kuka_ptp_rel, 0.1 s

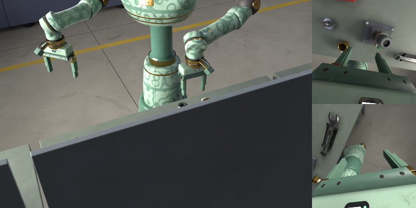R joints 8 1 5 91 42 -122 37, 379 -276 1091, 0 0 -100, 0 -100 0, 110. L joints -11 25 -26 104 48 -100 104, 244 230 1032, 0 -1 -100, 70 -72 1, 70. Torso joints 708. Base. Camera 1418 590 1927, -72 -32 -62, -38 92 -4

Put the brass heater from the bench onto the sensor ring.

L: PTP_REL {A1 -2.99, A2 1.29, A3 -0.16, A4 -0.01, A5 -2.42, A6 4.40, A7 -1.23}
L: GRIP(73.0)
